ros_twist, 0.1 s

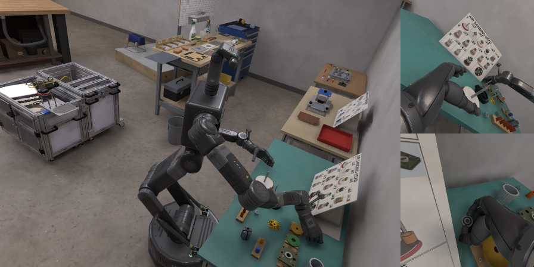R 636 -263 821, 37 18 -91, 44 -90 0, 16, tips 17 23 107, 18 63 108, 6 44 65, -10 41 58, -21 40 53. L 362 111 903, 19 -98 -9, -98 -19 0, 96, tips 15 12 123, 21 -106 124, 4 -106 125, -13 -107 122, -28 -104 102. Base. Camera 105 -1127 1840, -9 82 -56, 97 21 14

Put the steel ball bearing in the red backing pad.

right_twist: {linear: {x: 0.000, y: 0.006, z: 0.126}, angular: {x: 0.00, y: 0.00, z: 0.00}}
right_gripper: {position: 0.012}
right_thumb: {thumb_x: 0.000, thumb_y: 0.000, thumb_z: 0.000}
right_index: {index_x: 0.000, index_y: 0.000, index_z: 0.000}
right_middle: {middle_x: 0.000, middle_y: 0.000, middle_z: 0.015}
right_ring: {ring_x: 0.000, ring_y: 0.000, ring_z: 0.000}
right_little: {little_x: 0.000, little_y: 0.000, little_z: 0.000}
left_twist: {linear: {x: 0.000, y: 0.000, z: 0.000}, angular: {x: 0.00, y: 0.00, z: 0.00}}
left_gripper: {position: 0.096}
left_thumb: {thumb_x: 0.000, thumb_y: 0.000, thumb_z: 0.000}
left_index: {index_x: 0.000, index_y: 0.000, index_z: 0.000}
left_middle: {middle_x: 0.000, middle_y: 0.000, middle_z: 0.000}
left_ring: {ring_x: 0.000, ring_y: 0.000, ring_z: 0.000}
left_little: {little_x: 0.000, little_y: 0.000, little_z: 0.000}
cmd_vel: {linear: {x: 0.000, y: 0.000}, angular: {z: 0.00}}
